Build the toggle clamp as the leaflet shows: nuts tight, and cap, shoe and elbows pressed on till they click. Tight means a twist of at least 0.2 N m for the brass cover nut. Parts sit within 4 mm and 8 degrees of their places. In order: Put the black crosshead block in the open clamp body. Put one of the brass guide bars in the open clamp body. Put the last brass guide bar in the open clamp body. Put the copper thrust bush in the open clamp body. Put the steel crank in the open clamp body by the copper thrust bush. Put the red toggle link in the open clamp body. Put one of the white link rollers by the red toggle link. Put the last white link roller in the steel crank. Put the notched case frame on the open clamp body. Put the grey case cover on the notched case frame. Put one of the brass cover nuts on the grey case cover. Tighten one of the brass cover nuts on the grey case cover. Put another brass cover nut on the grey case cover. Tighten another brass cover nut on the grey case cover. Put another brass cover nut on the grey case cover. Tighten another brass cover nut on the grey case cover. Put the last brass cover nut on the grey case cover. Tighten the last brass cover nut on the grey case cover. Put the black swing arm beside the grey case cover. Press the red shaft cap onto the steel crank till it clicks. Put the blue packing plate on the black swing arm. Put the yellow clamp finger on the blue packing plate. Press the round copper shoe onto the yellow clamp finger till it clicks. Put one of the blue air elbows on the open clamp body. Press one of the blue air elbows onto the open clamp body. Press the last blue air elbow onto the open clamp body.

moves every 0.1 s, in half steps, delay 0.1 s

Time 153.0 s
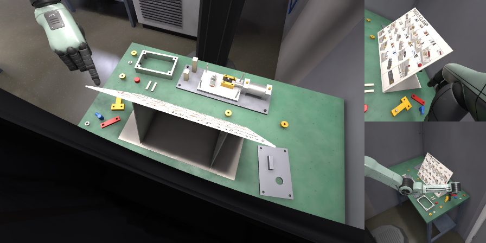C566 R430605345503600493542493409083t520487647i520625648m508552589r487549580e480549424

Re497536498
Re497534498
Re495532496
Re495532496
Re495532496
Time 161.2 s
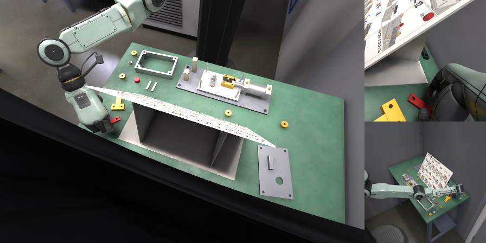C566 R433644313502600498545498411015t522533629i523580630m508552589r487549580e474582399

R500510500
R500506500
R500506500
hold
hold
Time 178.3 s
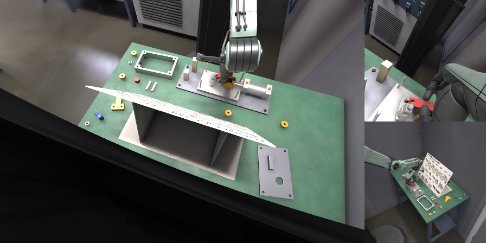C566 R538631354495600504537499593005t522539629i525570632m508554575r487551568e539539401

R502492501509494522500
R500494503509492522500
R499496502507492520500
R499498502504492518500e521450458
R499498502502492514500e518450459
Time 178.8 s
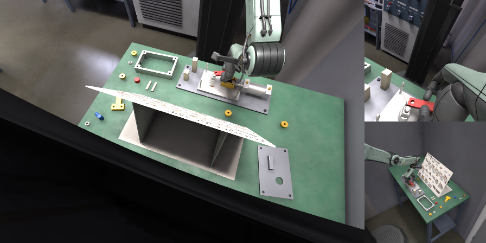C566 R538629355476597510531498595005t522539629i525570632m508554575r487551568e545531393

R500496503502496507500e511468476
Re502490491
hold
hold
hold
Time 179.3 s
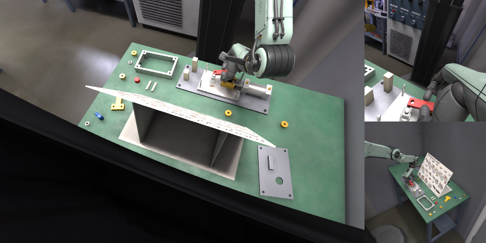C566 R537629356469595510528499596005t522539629i525570632m508554575r487551568e548524387

hold
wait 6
Rt502506498i501493496
hold
hold
hold
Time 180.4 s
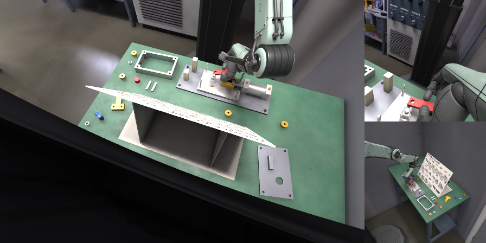C566 R537629356469595510528498596005t522538629i524569632m508554575r487551568e547524387

Re501508506
hold
hold
hold
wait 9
R496500502500496500500e500530523
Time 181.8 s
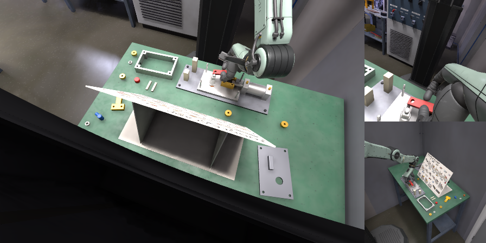C566 R537629356469595510528498596005t523538630i524569631m508554575r487551568e547525388

R495502504499492502500
R494504508499492502500
R492502507500492500500
R494504505500492500500
R498506503
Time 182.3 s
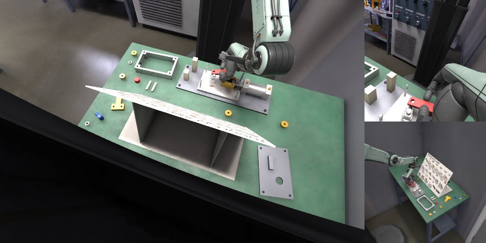C566 R536629356469595508523499597005t523538630i524569631m508554575r487551568e547534395

R499504502500498500500
hold
R500500500
R500500500
hold
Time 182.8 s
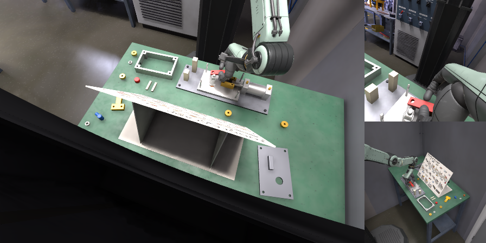C566 R535630357469595507520499598005t523538630i524569631m508554575r487551568e548535396

hold
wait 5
R500500497
R501500496
R501500496
hold
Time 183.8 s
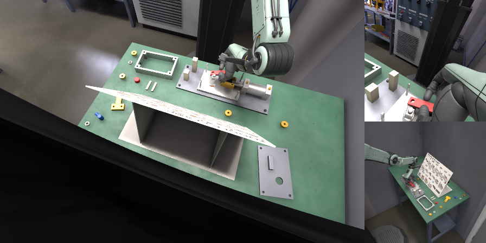C566 R535630356468595507520499598005t523538630i524569631m508554575r487551568e548533394

R500500497
hold
hold
Rt500507497
hold
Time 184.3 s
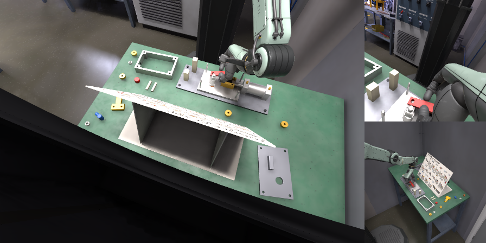C566 R535631356468595507520499598005t523538630i524569631m508554575r487551568e548531392

hold
R500500503
hold
R500502500
R500502500
